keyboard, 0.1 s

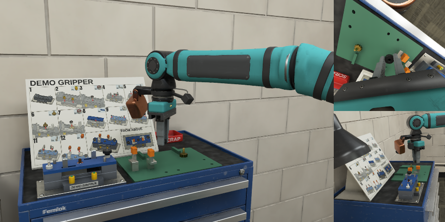R -10 239 831, 0 100 -1, -35 -1 -94, 23. Camera 323, 0 18 98, 100 -1 0

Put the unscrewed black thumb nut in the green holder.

> d2 f15 w1 e5 x23
